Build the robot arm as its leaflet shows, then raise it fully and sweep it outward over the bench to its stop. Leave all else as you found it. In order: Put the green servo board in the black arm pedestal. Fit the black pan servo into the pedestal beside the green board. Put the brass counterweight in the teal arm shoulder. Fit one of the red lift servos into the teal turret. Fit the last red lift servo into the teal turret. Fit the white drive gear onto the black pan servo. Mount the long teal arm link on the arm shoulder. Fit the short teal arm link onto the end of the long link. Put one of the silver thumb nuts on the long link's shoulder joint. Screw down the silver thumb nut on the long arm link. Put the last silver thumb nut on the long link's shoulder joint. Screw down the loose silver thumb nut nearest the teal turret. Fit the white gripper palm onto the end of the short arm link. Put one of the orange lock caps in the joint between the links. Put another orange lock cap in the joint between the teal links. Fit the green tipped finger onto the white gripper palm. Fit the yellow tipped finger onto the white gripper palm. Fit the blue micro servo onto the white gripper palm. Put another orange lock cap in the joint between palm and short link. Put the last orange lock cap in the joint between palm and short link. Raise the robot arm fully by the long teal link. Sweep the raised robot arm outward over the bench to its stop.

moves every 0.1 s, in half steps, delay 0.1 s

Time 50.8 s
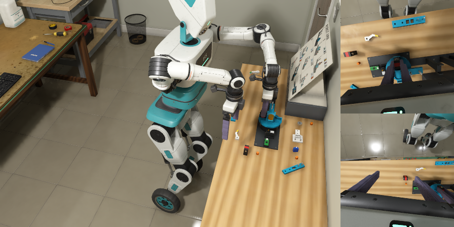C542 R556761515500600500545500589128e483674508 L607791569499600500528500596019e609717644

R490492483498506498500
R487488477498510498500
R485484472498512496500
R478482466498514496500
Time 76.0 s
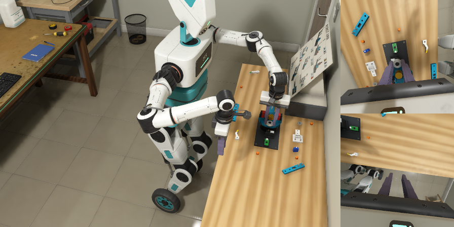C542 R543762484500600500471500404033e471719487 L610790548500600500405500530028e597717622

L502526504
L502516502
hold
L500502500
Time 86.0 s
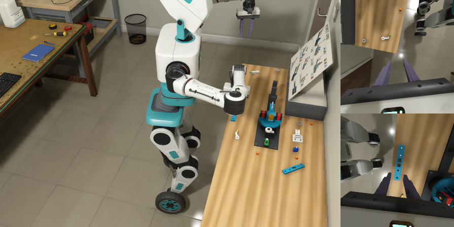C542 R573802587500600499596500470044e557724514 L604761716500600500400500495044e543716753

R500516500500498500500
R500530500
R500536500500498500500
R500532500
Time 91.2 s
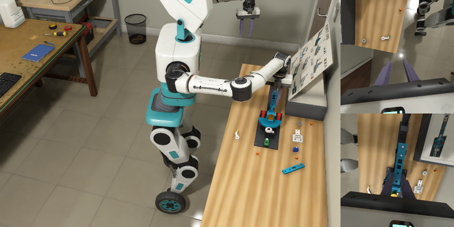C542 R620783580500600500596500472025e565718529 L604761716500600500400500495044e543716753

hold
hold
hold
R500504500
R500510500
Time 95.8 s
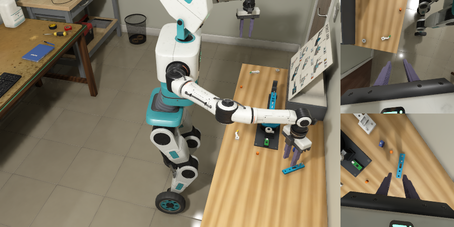C542 R622798495500600500538500408040e548727505 L604761716500600500400500495044e542716753

R502518496
R500510498
hold
hold
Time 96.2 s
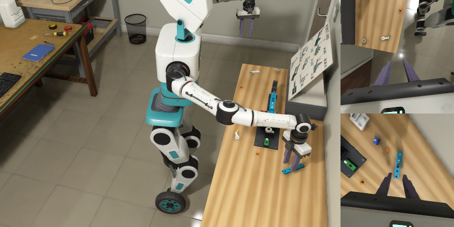C542 R622802493499600500538500408040e549729506 L604761716500600500400500495044e543716753

hold
R500514502
R500530502502502498500
R500538502
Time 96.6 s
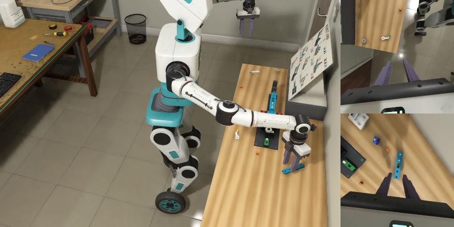C542 R622805493500600500538500407040e549730505 L604761716500600500400500495044e543716753

R498534500
R500522500
R500512498
R500506500
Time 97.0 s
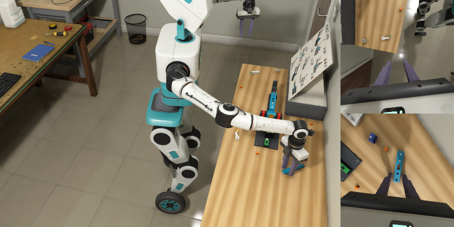C542 R622811493500600500537500407040e548733505 L604761716500600500400500495044e543716753

R500502500
hold
hold
R500500500500500500460
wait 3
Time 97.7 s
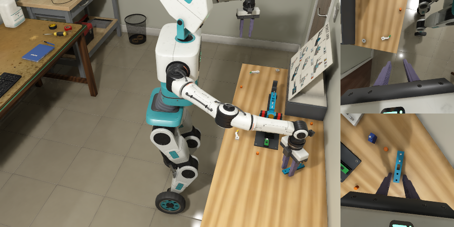C542 R622811493501600500537500407038e548733505 L604761716500600500400500495044e543716753

hold
hold
R500498500
R500488500
R500476500
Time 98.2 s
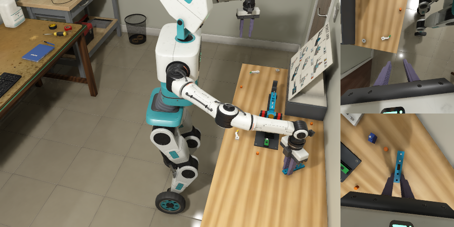C542 R622811493500600500537500407021e548733505 L604761716500600500400500495044e543716753

R500468500
R500466500e502478502 Le500500500
R500474500
R500482500
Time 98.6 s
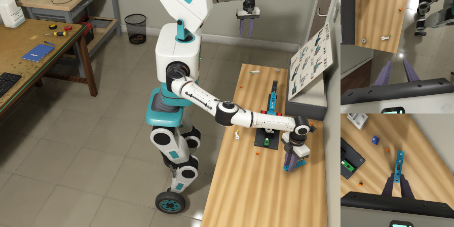C542 R622804493501600500537500407021e548730505 L604761716500600500400500495044e543716753

R500492500
hold
hold
hold
R499490508
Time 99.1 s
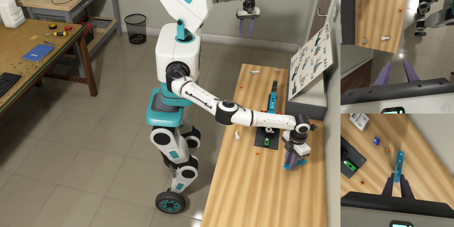C542 R622803493501600500537500407021e548729505 L604761716500600500400500495044e543716753

R500480520500498500500
R503472540500492500500
R505468560500486500500
R508466584500478500500
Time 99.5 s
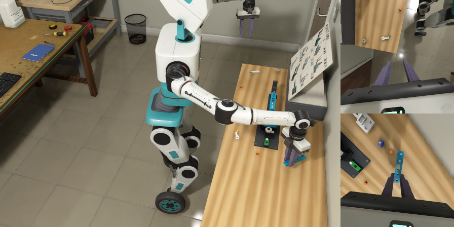C542 R622799498501600500540500408021e547727504 L604761716500600500400500495044e543716753

R508464602500472502500
R509464610500468502500
R509466612502470500500
R509466614502472500500
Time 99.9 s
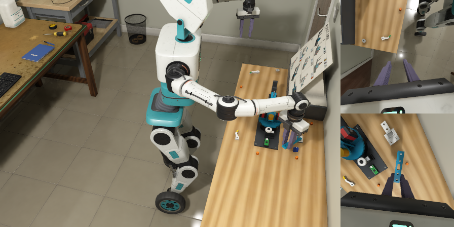C542 R624791518500600499557499418021e549723506 L604761716500600500400500495044e543716753

R507464614502474500500
R505466616500474500500
R503470616500474500500e535480544
R503474616502474502500e538480552
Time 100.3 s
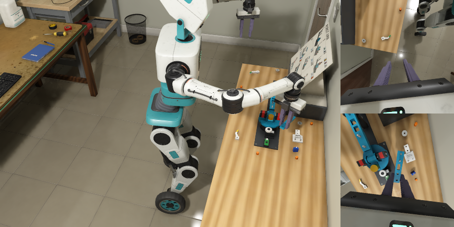C542 R625784544501600500573499431021e556720513 L604761716500600500400500495044e543716753

R505474616502474502500e537480558
R507476616502472500500
R507480614500470498500
R507482612500470498500
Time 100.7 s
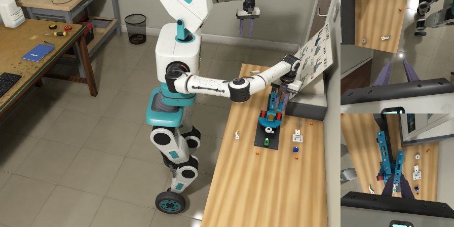C542 R626778569500600500585500448021e564715526 L604761716500600500400500495044e543716753

R507486610502470500500
R505494598502474500500
R505502582500482500500
R504514554
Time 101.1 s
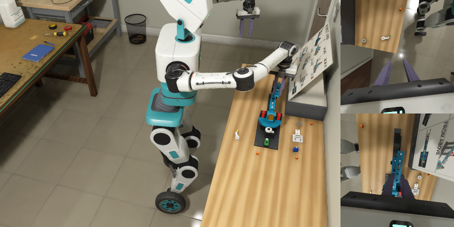C542 R627775593500600500595500468021e570714543 L604761716500600500400500495044e543716753

R501522530
R499522512
R498514502
R500506500
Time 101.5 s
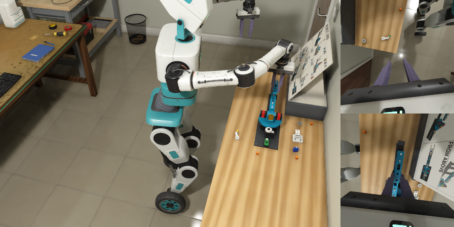C542 R627779601500600500596500471021e572716549 L604761716500600500400500495044e543716753

R500502500
hold
hold
R500502498
R498502500
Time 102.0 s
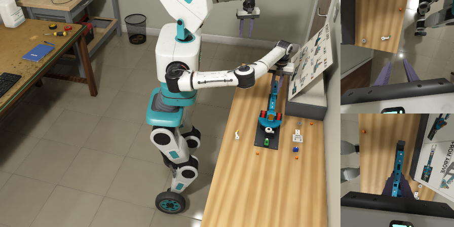C542 R627780601500600500596500471021e572716549 L604761716500600500400500495044e543716753

R498506500
R500508500
R500510498
R500510498
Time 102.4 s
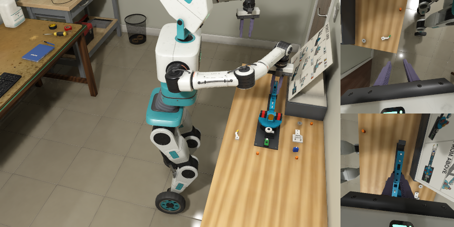C542 R627781601500600500596500471021e572717549 L604761716500600500400500495044e543716753

hold
R500502498500500500500
hold
hold
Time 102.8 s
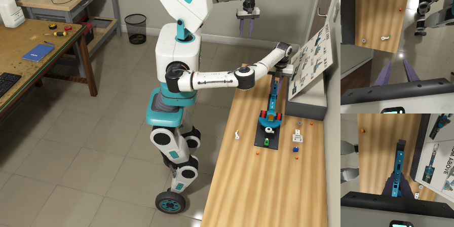C542 R627782601500600501596500471021e572718548 L604761716500600500400500495044e542716753

R500506500
R500512498
R500516498
R500516498
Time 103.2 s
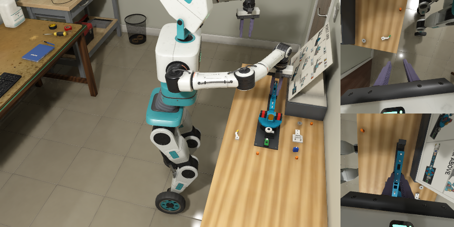C542 R627784601500600501596500471021e572718548 L604761716500600500400500495044e543716753

R500514500
R500512500
hold
hold
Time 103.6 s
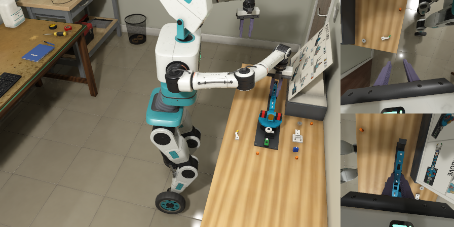C542 R626785601500600501596500471021e572719548 L604761716500600500400500495044e543716753

R500506500
R500500500
R500498500
R500496500
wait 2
R500496500500500500515
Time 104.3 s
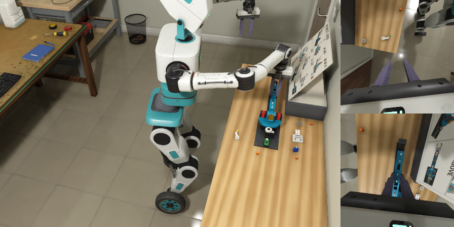C542 R626785601500600501596500471021e572719548 L604761716500600500400500495044e543717753

R500496500500500500514
hold
R500498500
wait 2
R500494500
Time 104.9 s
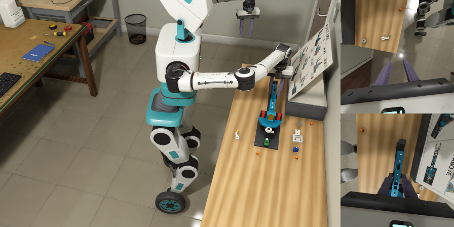C542 R627785601500600501596500471035e572719548 L604761716500600500400500495044e543716753

R500482500
R495468493
R490460479
R476462452
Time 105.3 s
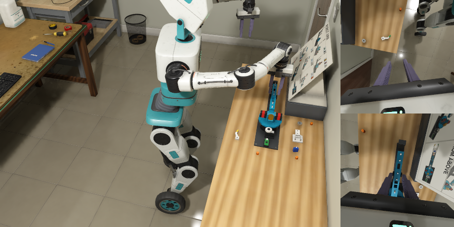C542 R626781601500600501596500471035e572717548 L604761716500600500400500495044e543716753

R463470420
R450478399500500500500
R446482393
R444482396
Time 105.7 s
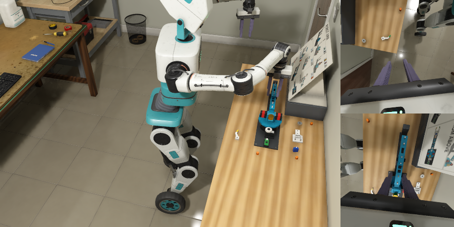C542 R619774585501600501596499471035e566714531 L604761716500600499400500495044e542716753

R444482398e436492415
R442480398
R442480398
R442480398498500502500
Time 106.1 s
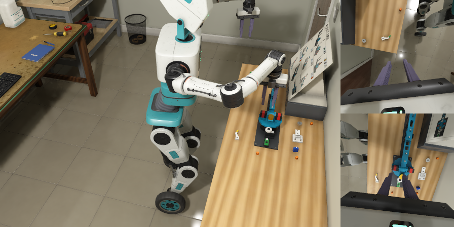C542 R607770562502600501596499471035e551713511 L604761716500600499400500495044e542716753

R442482398
R444484398
R444484400
R442484400
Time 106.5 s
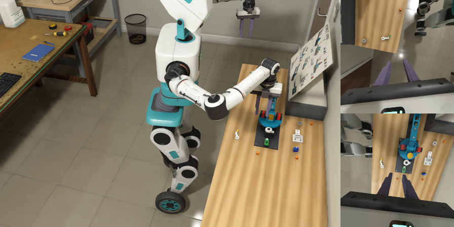C542 R595766540502600501596499471035e534715497 L604761716500600499400500495044e542716753

R442486398
R449488407498500502500
R461490424
R473492443
